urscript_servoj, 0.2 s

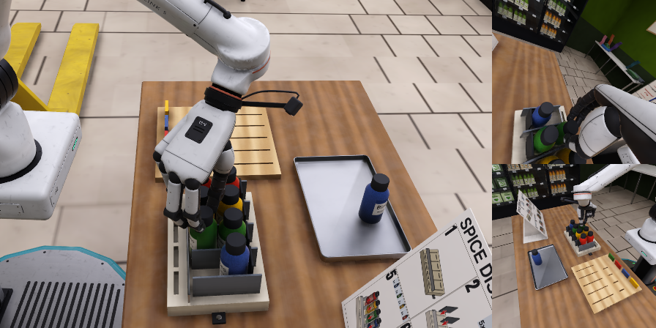R joints 10 16 105 -62 95 101, 503 -209 986, 2 -1 -100, -59 -80 0, 25, tips 21 42 176, 33 89 178, 8 87 178, -15 61 79, -31 59 72. Torso joints 505. Base. Camera 534 -839 1644, 5 76 -65, 100 -1 6
servoj([0.1693, 0.2794, 1.8310, -1.0869, 1.6496, 1.7684])
rq_move(208)
set_thumb([0.021, 0.042, 0.176])
set_index([0.033, 0.089, 0.178])
set_middle([0.008, 0.087, 0.178])
set_ring([-0.015, 0.061, 0.079])
set_little([-0.031, 0.059, 0.072])
set_torso([0.505])
set_base([0.000, 0.000, 0.0000])

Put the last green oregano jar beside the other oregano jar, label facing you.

servoj([0.1697, 0.2843, 1.8396, -1.0817, 1.6325, 1.7830])
rq_move(236)
set_thumb([0.024, 0.068, 0.168])
set_index([0.031, 0.073, 0.173])
set_middle([0.008, 0.078, 0.174])
set_little([-0.030, 0.059, 0.073])
